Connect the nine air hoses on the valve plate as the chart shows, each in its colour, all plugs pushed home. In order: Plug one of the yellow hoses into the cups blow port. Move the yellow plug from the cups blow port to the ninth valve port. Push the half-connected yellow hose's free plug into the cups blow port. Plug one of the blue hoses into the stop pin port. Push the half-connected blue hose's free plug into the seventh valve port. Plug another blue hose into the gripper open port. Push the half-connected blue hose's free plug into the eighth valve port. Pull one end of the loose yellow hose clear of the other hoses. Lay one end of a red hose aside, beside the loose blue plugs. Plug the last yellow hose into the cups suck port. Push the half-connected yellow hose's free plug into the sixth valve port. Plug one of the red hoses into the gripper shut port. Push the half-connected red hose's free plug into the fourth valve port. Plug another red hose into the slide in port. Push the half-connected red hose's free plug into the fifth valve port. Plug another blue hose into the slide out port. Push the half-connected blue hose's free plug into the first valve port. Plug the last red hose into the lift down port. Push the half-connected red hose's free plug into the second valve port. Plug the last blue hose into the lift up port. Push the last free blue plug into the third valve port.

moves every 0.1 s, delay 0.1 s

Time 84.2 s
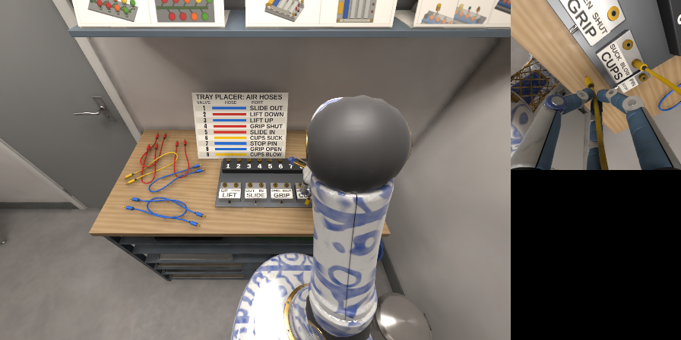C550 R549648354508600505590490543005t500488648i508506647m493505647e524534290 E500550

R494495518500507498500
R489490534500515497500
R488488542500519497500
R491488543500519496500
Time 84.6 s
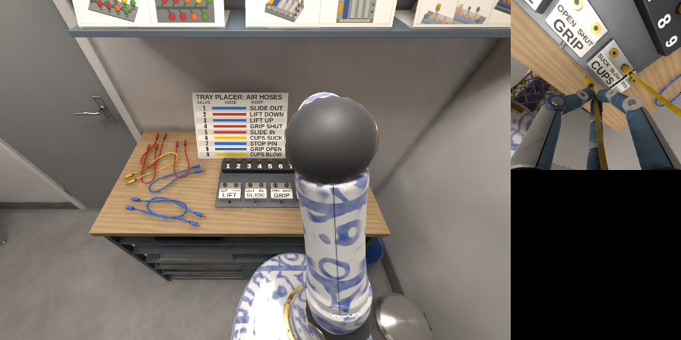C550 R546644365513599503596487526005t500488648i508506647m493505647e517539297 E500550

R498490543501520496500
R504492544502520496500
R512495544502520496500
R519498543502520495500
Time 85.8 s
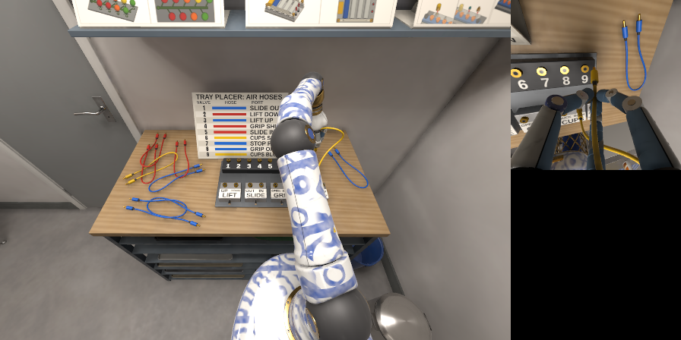C550 R564641410529596494584472453005t500488648i508505647m492505647e520575336 E500550

R500499500501500500500
hold
hold
hold
R501503502494502505500
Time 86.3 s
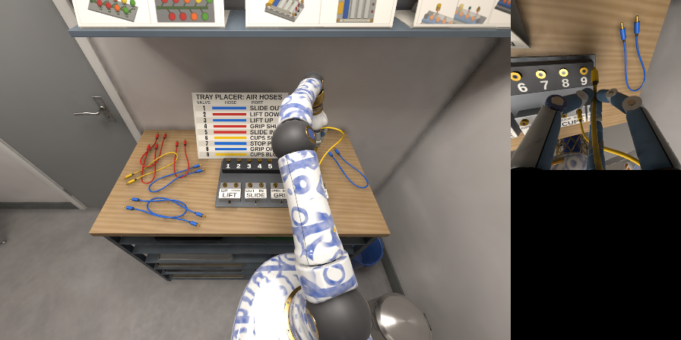C550 R564641410529596494584472453005t500488648i508505647m492505647e520575335 E500550

R502506504489503510500
R504508505487504512500
R503505501490503510500
R502503497494502506500e545541511
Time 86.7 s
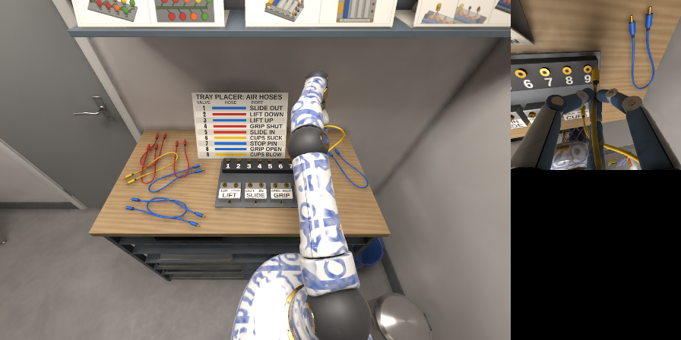C550 R565643411517597480585476453005t500488648i508505647m492505647e540592344 E500550

hold
hold
hold
hold
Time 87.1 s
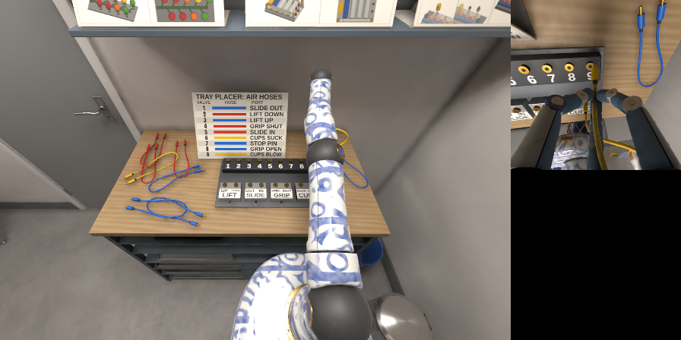C550 R565644411513596477585477453005t500488648i508505647m492505647e546597345 E500550

hold
hold
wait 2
R501500498499500500500e505505500
Re506506501
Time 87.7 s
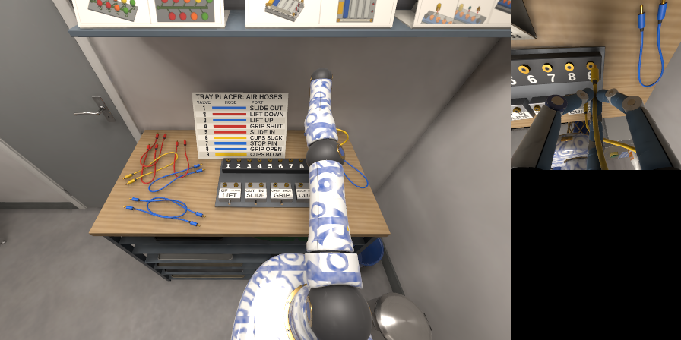C550 R565644411513596476585477453005t500488648i508505647m492505647e546597345 E500550

hold
hold
hold
R496506497e472478498
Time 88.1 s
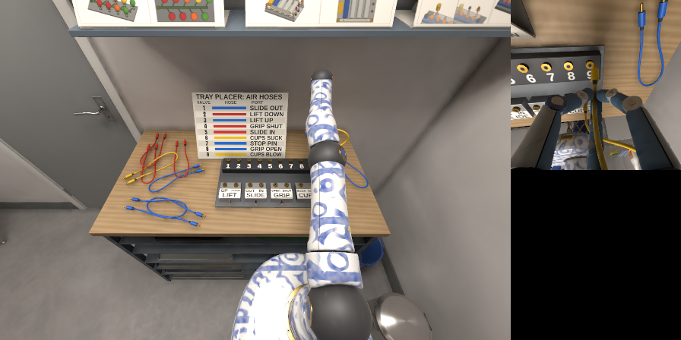C550 R565644410513596476585477453005t500488648i508505647m492505647e547598345 E500550

R492512493e457466494
R490511491
hold
R500501499
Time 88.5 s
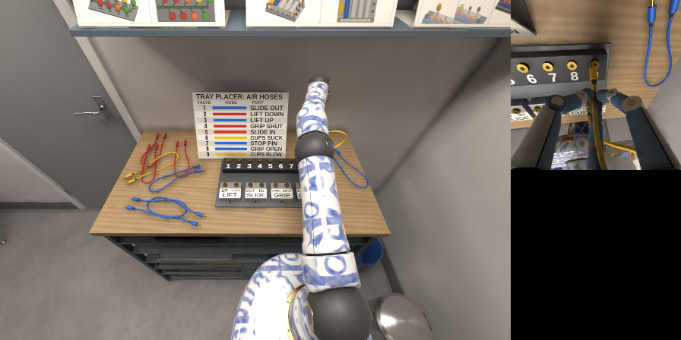C550 R562648408513596476585477453005t500488648i508505647m492505647e535589343 E500550

hold
hold
hold
hold
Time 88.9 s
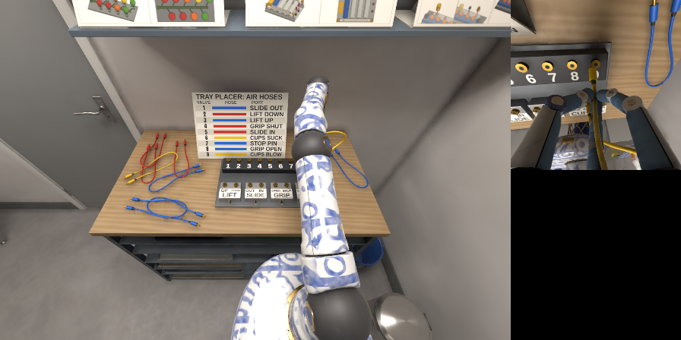C550 R562648408513596476585477453005t500488648i508505647m492505647e534588343 E500550

R500502499
R501503497
R501504497
R500503498
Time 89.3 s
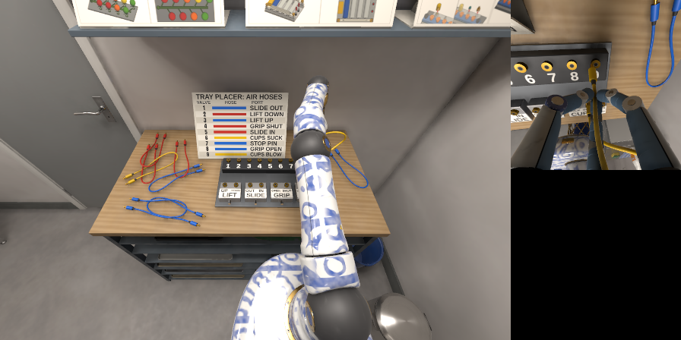C550 R563649407513596476585477453005t500488648i508505647m492505647e533587342 E500550

R500503498
R500502498
R501503501
R502503504
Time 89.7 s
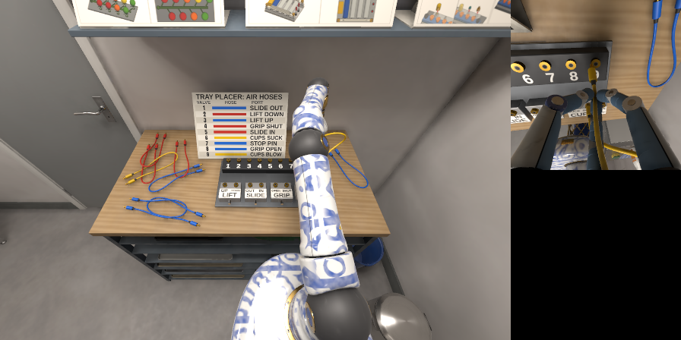C550 R563650407513596476585477453005t500488648i508505647m492505647e532587342 E500550

R503504505
R502505504
R501507502
R500499499
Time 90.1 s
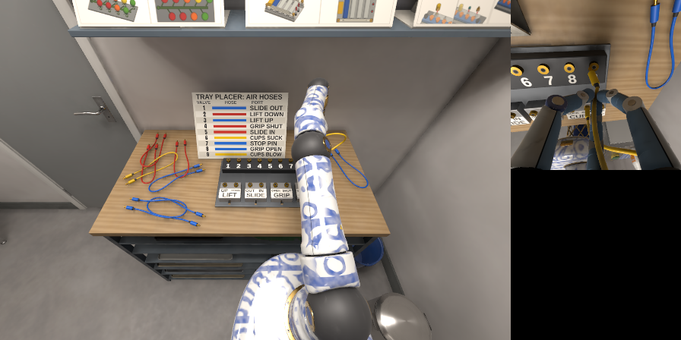C550 R563651408513596476585477453004t500489647i507506647m492505647e535590343 E500550

hold
R499498499
hold
hold
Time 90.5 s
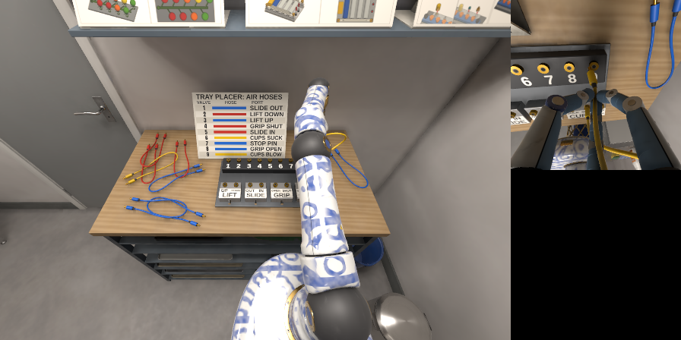C550 R563650408513596476585477453004t500489648i507506646m492505647e534589343 E500550

hold
hold
R500480501
R500462502
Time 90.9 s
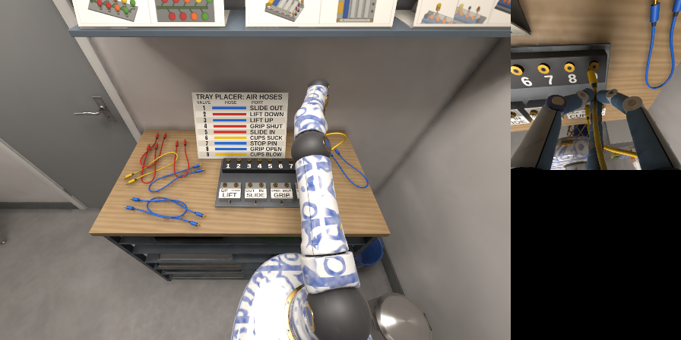C550 R563650408513596476585477453004t500489648i507506646m492505647e535588343 E500550

R501468501
hold
hold
R500500499
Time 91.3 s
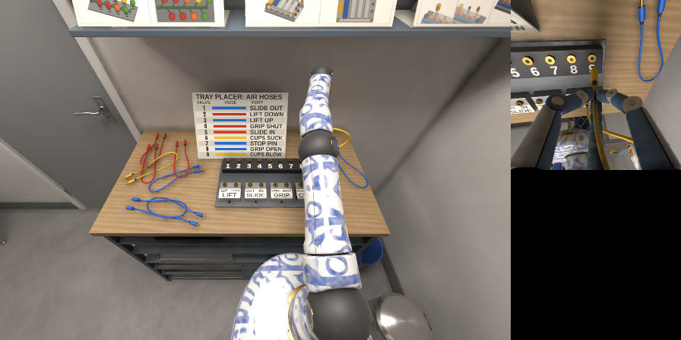C550 R563640408513596476585477453005t500488648i507506647m491505648e539588343 E500550

hold
hold
hold
R501516499
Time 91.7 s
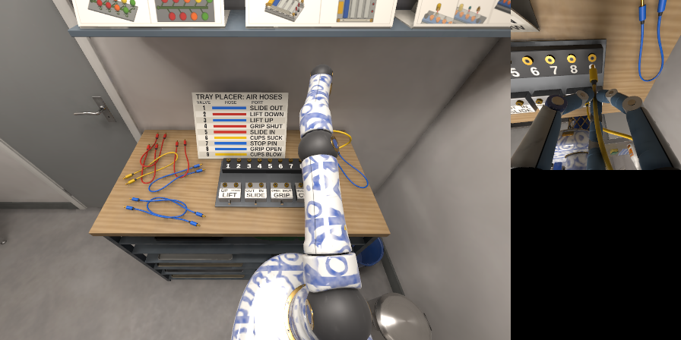C550 R563640408513596476585477453005t500488648i507506647m491506648e538588343 E500550

R501529499
R500523499
R500508500
hold
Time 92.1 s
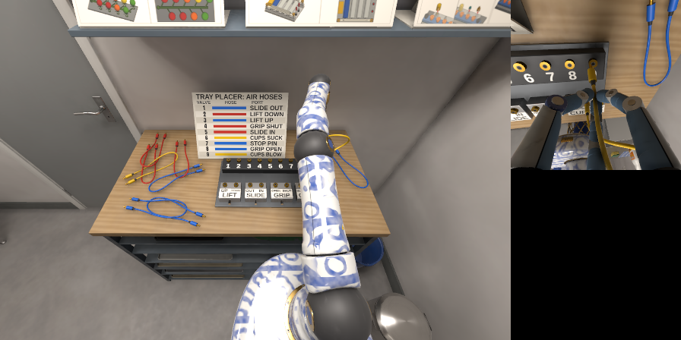C550 R564648408513596475585477453005t500488648i507506647m491506648e535588343 E500550

hold
R500500500
R500502498
R501504497
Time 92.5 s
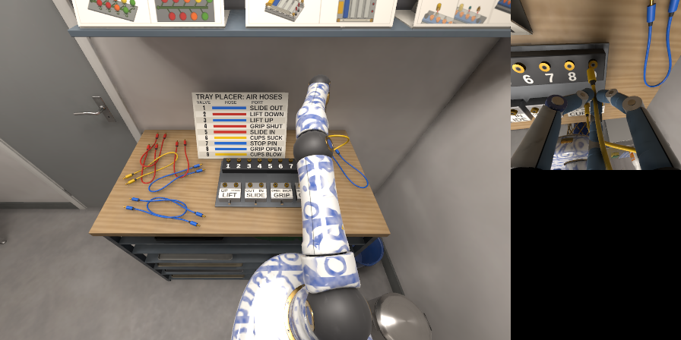C550 R564648408513596476585477453005t500488648i507506647m491506648e535588343 E500550

R501504497
R500504498
R500504498
R500505498
